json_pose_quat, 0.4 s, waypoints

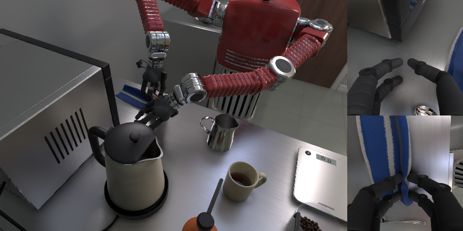R 561 -274 17, 17 -2 -99, -98 13 -17, 6, tips 19 -11 146, 18 11 147, -18 13 146, -18 -14 146. L 705 -234 27, 32 -66 -68, -91 -40 -4, 7, tips 18 11 146, 18 -12 146, -18 -11 146, -18 77 145. Camera 1174 105 609, -66 -30 -69, -45 89 4
{"right": {"position": [0.561, -0.274, 0.017], "rotation": [0.056, -0.655, 0.751, -0.062], "gripper": 0.006, "thumb": [0.019, -0.011, 0.146], "index": [0.018, 0.011, 0.147], "middle": [-0.018, 0.013, 0.146], "ring": [-0.018, -0.014, 0.146]}, "left": {"position": [0.705, -0.234, 0.027], "rotation": [0.203, 0.764, -0.508, 0.343], "gripper": 0.007, "thumb": [0.018, 0.011, 0.146], "index": [0.018, -0.012, 0.146], "middle": [-0.018, -0.011, 0.146], "ring": [-0.018, 0.077, 0.145]}}

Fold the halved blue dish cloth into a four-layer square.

{"right": {"position": [0.564, -0.274, 0.017], "gripper": 0.000, "thumb": [0.019, -0.004, 0.146], "index": [0.018, 0.003, 0.147], "middle": [-0.018, 0.007, 0.146], "ring": [-0.018, -0.007, 0.146]}, "left": {"position": [0.706, -0.234, 0.025], "rotation": [0.201, 0.763, -0.509, 0.344], "ring": [-0.018, 0.067, 0.151]}}
